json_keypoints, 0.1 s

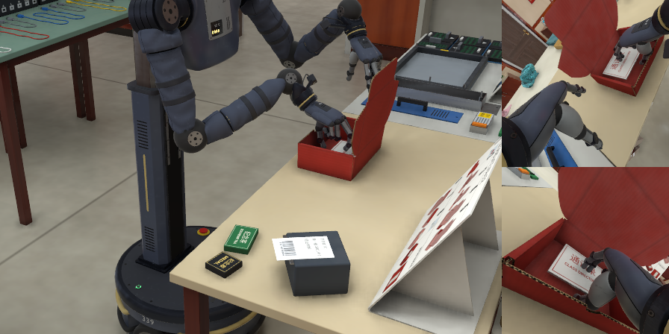R 485 30 834, 23 0 -97, 97 1 23, 55, tips 15 8 123, 24 79 125, 6 78 125, -10 40 64, -21 39 58. L 460 257 942, 0 0 -100, -86 51 0, 96, tips 15 12 123, 24 -106 124, 6 -106 125, -10 -40 66, -21 -39 60. Base. Camera 1098 -1535 1624, -44 77 -46, 87 50 1
{"right": {"points": [457.6, 29.9, 951.2, 448.9, 30.0, 825.7, 522.0, 30.8, 843.2], "thumb": [15.2, 8.3, 123.4], "index": [23.8, 78.5, 124.9], "middle": [6.4, 78.5, 125.0], "ring": [-9.7, 39.9, 64.1], "little": [-21.5, 38.7, 57.9]}, "left": {"points": [459.7, 256.9, 1062.3, 409.7, 286.4, 942.3, 509.5, 227.2, 942.3], "thumb": [14.8, 12.0, 123.1], "index": [24.0, -105.8, 124.3], "middle": [6.2, -106.2, 125.4], "ring": [-9.7, -40.1, 65.9], "little": [-21.3, -39.2, 60.1]}, "base": [0.0, 0.0, 0.000]}

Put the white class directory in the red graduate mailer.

{"right": {"points": [463.1, 27.1, 978.7, 447.6, 26.3, 855.2, 513.7, 27.1, 864.9], "thumb": [15.2, 16.3, 124.4], "index": [23.9, 77.7, 125.0], "middle": [6.5, 77.9, 124.8], "ring": [-9.8, 39.9, 65.1], "little": [-21.5, 38.7, 59.9]}, "left": {"points": [460.0, 256.8, 1062.3, 410.1, 286.3, 942.3, 509.9, 227.1, 942.3], "thumb": [14.8, 11.8, 123.3], "index": [24.1, -105.8, 124.4], "middle": [6.3, -105.6, 125.1], "ring": [-9.5, -39.7, 66.1], "little": [-21.3, -38.8, 59.5]}}
